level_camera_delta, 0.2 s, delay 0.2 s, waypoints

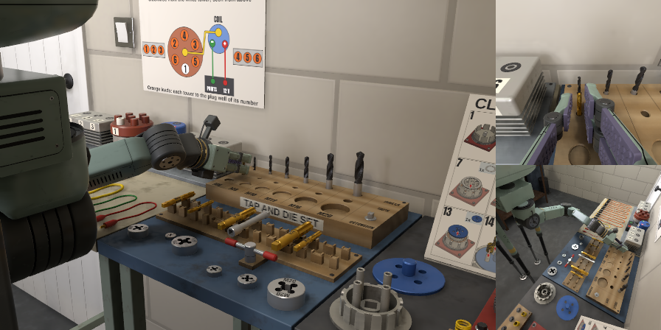R -17 348 1124, 57 35 74, 79 1 -62, 15. Base. Camera 416, 0 30 95, 100 -1 0

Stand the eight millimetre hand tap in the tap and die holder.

R500499500499500500502 B500500500
